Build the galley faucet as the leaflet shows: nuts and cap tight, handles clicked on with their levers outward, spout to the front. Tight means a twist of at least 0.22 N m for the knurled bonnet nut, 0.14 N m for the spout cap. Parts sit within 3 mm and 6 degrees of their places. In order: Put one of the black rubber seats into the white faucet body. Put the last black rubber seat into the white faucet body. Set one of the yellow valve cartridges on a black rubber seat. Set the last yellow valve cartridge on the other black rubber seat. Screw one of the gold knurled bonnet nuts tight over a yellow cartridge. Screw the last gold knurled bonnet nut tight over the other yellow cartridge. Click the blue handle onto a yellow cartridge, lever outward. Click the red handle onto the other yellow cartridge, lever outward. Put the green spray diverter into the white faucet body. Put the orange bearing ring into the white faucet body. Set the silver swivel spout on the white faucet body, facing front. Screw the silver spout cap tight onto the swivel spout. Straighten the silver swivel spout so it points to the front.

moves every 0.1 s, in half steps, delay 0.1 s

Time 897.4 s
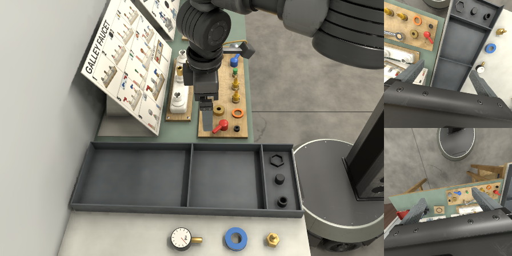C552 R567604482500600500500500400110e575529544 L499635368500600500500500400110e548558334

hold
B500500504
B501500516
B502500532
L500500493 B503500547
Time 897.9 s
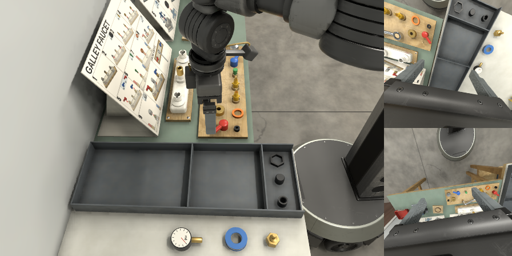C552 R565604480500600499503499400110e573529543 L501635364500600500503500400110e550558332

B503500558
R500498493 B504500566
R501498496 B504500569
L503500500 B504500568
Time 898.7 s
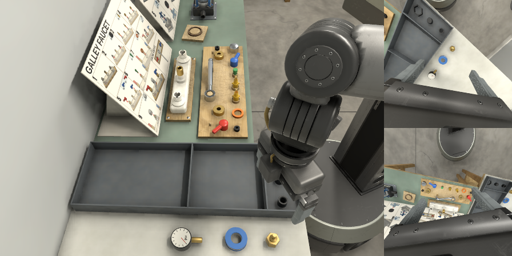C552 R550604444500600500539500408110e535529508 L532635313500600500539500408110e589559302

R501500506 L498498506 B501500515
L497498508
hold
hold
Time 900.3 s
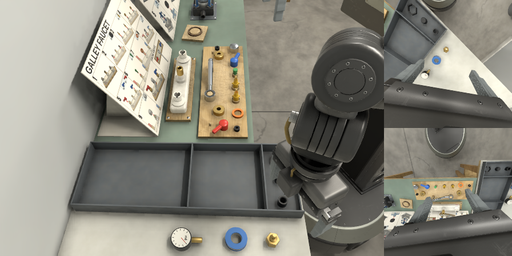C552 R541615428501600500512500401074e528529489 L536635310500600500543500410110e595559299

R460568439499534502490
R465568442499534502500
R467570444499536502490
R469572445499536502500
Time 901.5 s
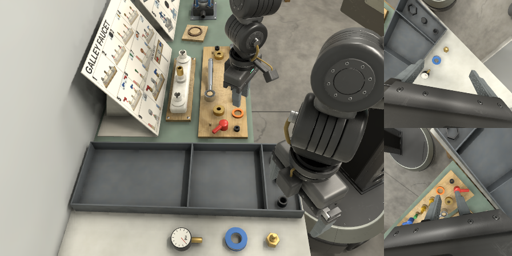C552 R522662397500600501440501420034e515565452 L536635310500600500543500410110e595559299

R493570485499534502500
R499554492498536499500
R500540497498534499500
R498520499499520502500
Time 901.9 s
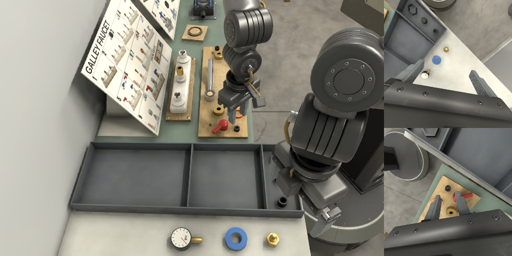C552 R520676394501600500422501438034e514577447 L536635310500600500543500410110e595559299

R500506500
hold
hold
R500500500
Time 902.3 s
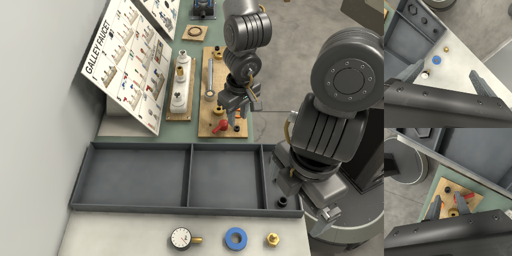C552 R520677394500600500418500442034e514580447 L536635310500600500543500410110e595559299

R500502500
R500508500
R500510500
R503512500
R503510500
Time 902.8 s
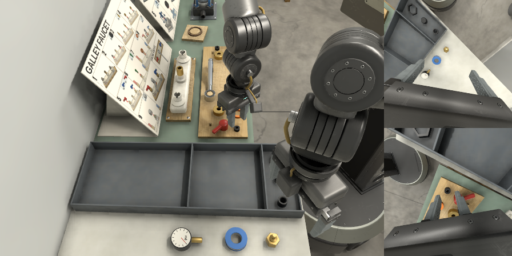C552 R520679394500600500418500442034e514580447 L536635310500600500543500410110e595559299

R502512501
R500512500
R502512501
R502510501
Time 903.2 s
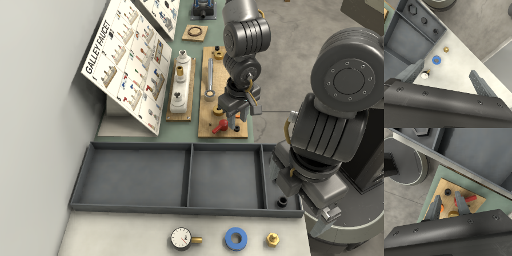C552 R520681394500600500418500442034e514582447 L536635310500600500543500410110e595559299

R500510500
R500512500
R500512500
R500512500
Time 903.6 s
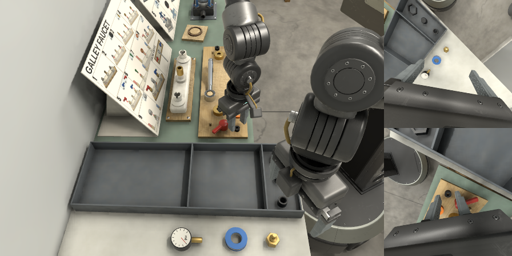C552 R521684394500600500418500442034e514584446 L536635310500600500543500410110e595559299

R500512500
R502512501
R503510500
R501508498
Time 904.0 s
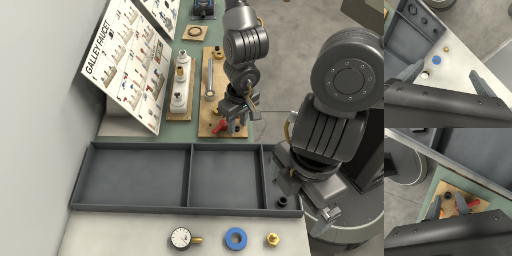C552 R520686394500600500418500442034e514586446 L536635310500600500543500410110e595559299

hold
hold
hold
R500500500500500500496
hold
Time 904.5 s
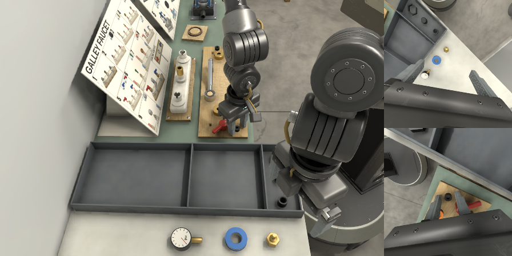C552 R521687394500600500418500442034e515587446 L536635310500600500543500410110e595559299

hold
R500498500500500500496
hold
R502500501500500500496
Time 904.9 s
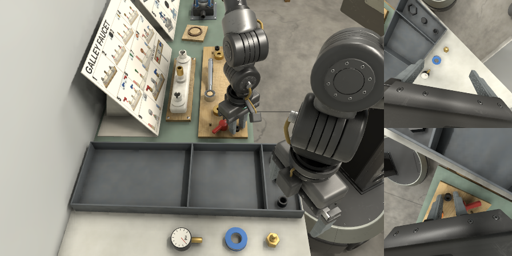C552 R521687393500600500418500442026e515587446 L536635310500600500543500410110e595559299

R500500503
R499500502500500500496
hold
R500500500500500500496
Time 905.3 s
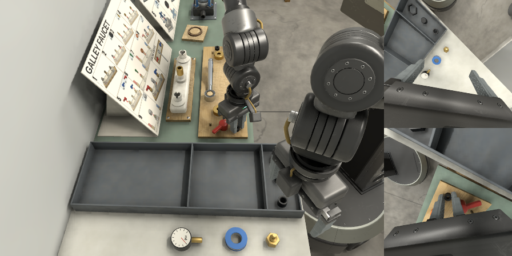C552 R520687394500600500418500442018e514587446 L536635310500600500543500410110e595559299

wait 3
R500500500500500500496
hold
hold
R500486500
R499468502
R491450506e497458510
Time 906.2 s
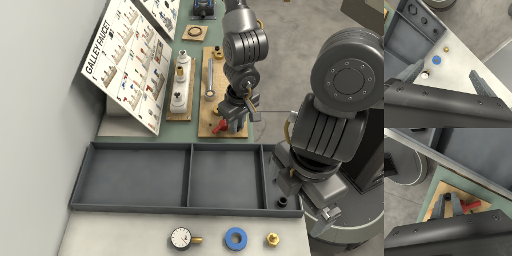C552 R520687394500600500418500442017e514586446 L536635310500600500543500410110e595559299

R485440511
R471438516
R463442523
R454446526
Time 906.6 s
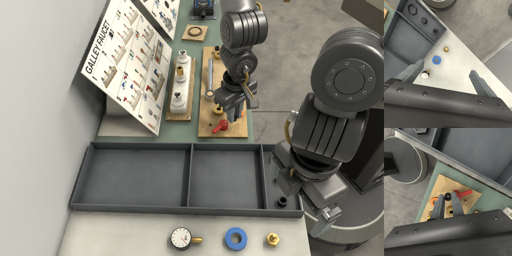C552 R517675396500600500418500442017e514577450 L536635310500600500543500410110e595558299

R447452528
R442460532
R440466535
R440474535
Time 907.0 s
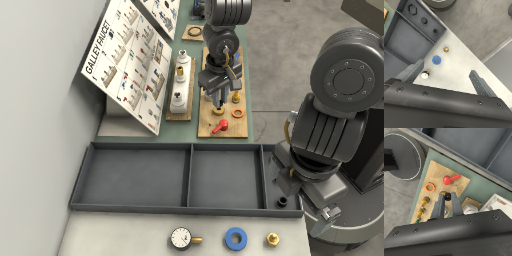C552 R506665402500600500418500442017e512570457 L536635310500600500543500410110e595558299

R437480536
R434484536
R432490535
R434500536
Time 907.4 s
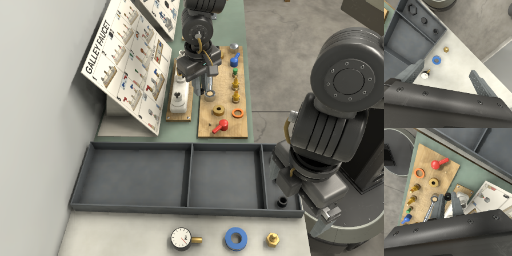C552 R493660409500600500418500442017e511567463 L536635310500600500543500410110e595558299

R435508534
R443518530
R456526523
R475528514
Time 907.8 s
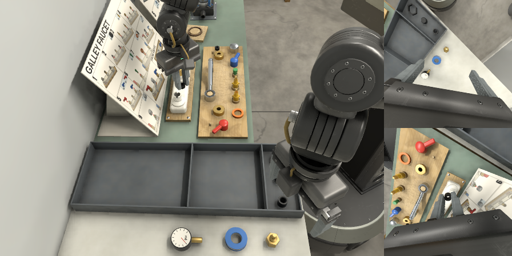C552 R480662416500600500418500442017e511569465 L536635310500600500543500410110e595558299

R490524507
R498516503
hold
hold
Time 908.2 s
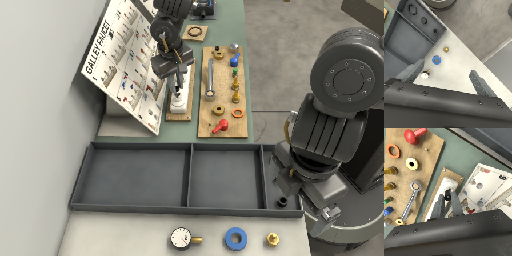C552 R477667418500600500418500442017e510573464 L536635310500600500543500410110e595558299

hold
R500500500
R500502500
R500506500
R501510498
R501512498
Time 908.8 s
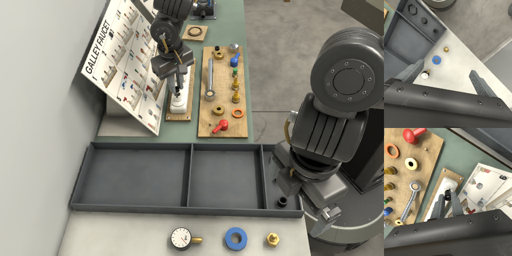C552 R476667418500600500418500442017e510573464 L536635310500600500543500410110e595558299

R500512500
R500512500
R500512500
R500510500
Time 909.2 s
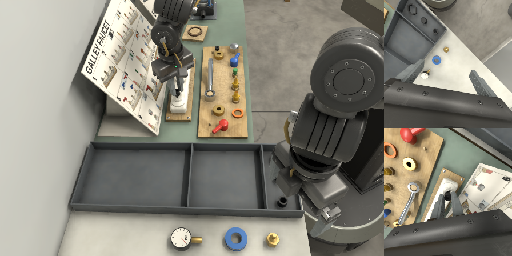C552 R477670418500600500418500442017e510575464 L536635310500600500543500410110e595558299

R501508498
R501508498
hold
R500500500
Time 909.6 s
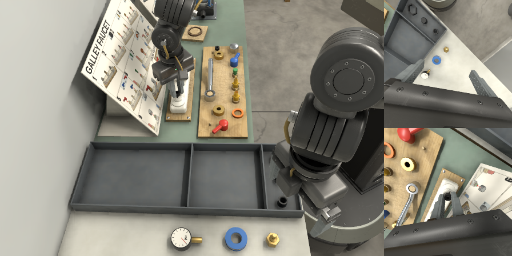C552 R476672418500600500418500442017e510576463 L536635310500600500543500410110e595558299

hold
hold
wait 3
R500500500500500500517
hold
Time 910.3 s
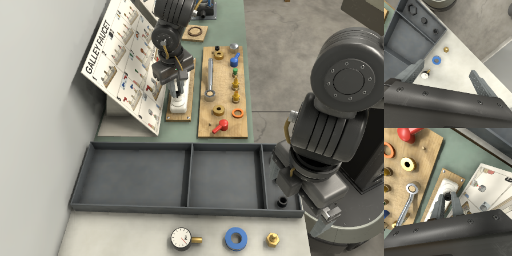C552 R476672418500600500418500442017e510576463 L536635310500600500543500410110e595558299

hold
hold
hold
hold
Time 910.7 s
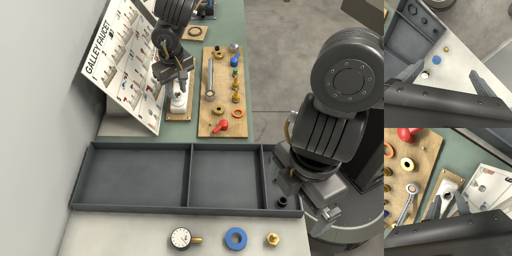C552 R476672418500600500418500442034e510576463 L536635310500600500543500410110e595558299

R500494500
R500484500
R500470500
R502456501
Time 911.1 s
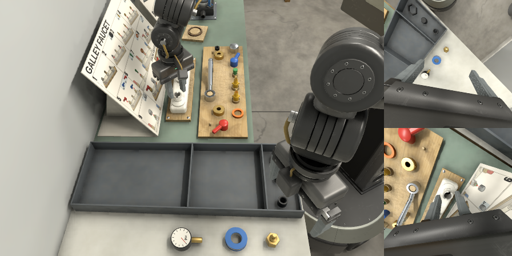C552 R476670418500600500418500442034e510575463 L536635310500600500543500410110e595558299

R502448501
R501448498
R501460498
R500478500
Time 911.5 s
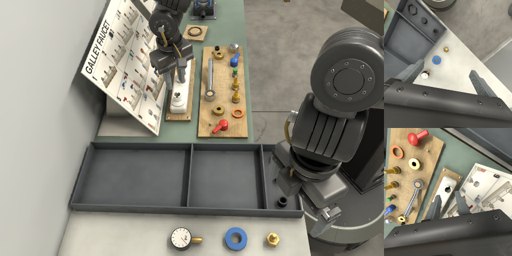C552 R477661418500600500418500442034e511569465 L536635310500600500543500410110e595558299

hold
R500500500
hold
R502500501
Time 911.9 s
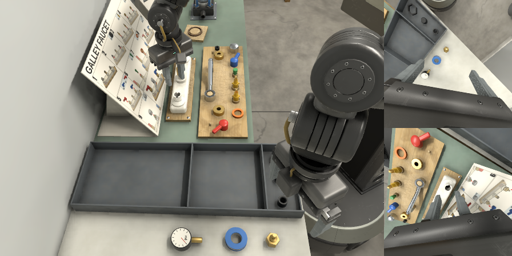C552 R476658418500600500418500442034e511567465 L536635310500600500543500410110e595558299

R510498510500504500500
R519494524500506500500
R531490545500508500500
R541490562498510499500
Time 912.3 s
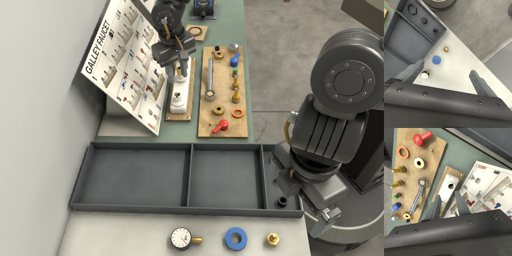C552 R479657421500600500417500445034e511566468 L536635309500600500543500410110e595558299

R544492575498510499500
R544494582500508500500
R543496584500508500500
R542498585501508498500
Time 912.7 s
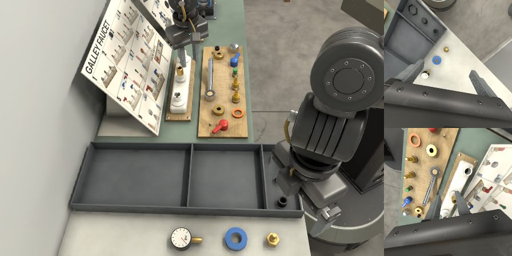C552 R488656437499600500413499450034e510564487 L536635310500600500543500410110e595558299

R541498587501508498500
R539500588501510498500
R537504589500510500500
R535508588500508500500e526506586
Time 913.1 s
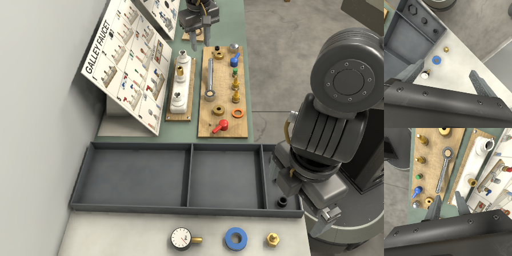C552 R497656454500600500410499456034e513564506 L536635310500600500543500410110e595558299

R536516586501508498500
R535522585501508498500
R532528585501510498500
R530534584500510500500
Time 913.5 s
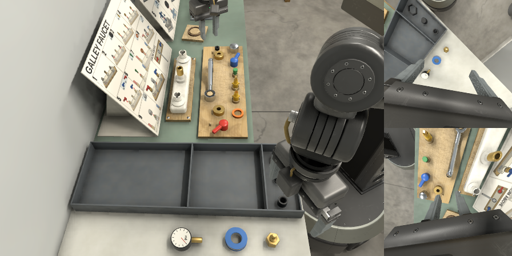C552 R504659472500600500408500462034e519567524 L536635310500600500543500410110e595558299

R526546576500508500500
R524556569500508500500
R518562550500508500500
R512562534500508500500
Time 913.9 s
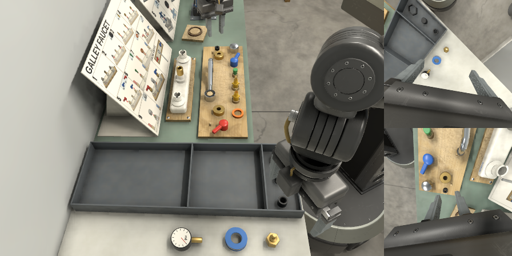C552 R509670488500600499405500468034e527575539 L536635310500600500543500410110e595558299

R507554518501508498500e502534507
R502540507500510500500
R502522501
hold
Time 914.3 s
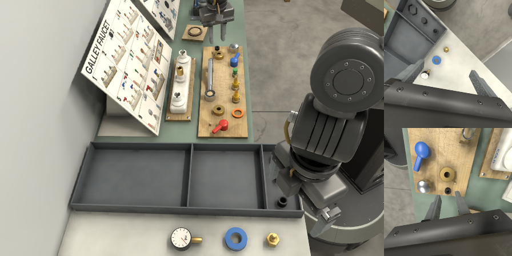C552 R511680491500600500404500474034e529582541 L536635310500600500543500410110e595558299

hold
R501500498
hold
hold
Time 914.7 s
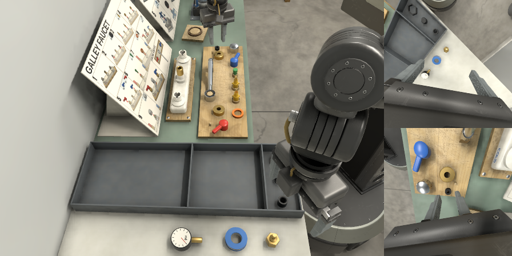C552 R511680491500600499403500474034e529582542 L536635310500600500543500410110e595558299

R500506500
R500512500e498512499
R500518500
R499522502
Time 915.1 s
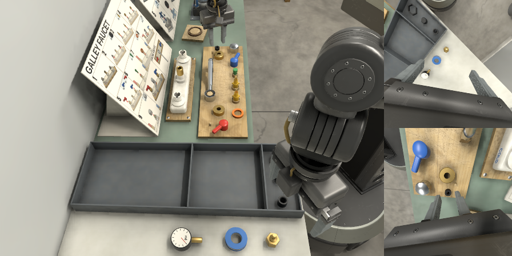C552 R511682491500600499404500474034e528583541 L536635310500600500543500410110e595558299

R500524500e497518498
R500522500
R500516500
R500510500
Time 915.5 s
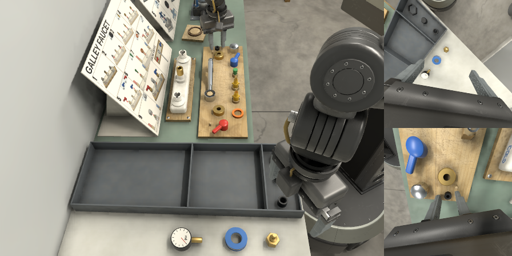C552 R510687491500600500403500474034e528586541 L536635310500600500543500410110e595558299

hold
R500502500
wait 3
R500500500500500500496
hold
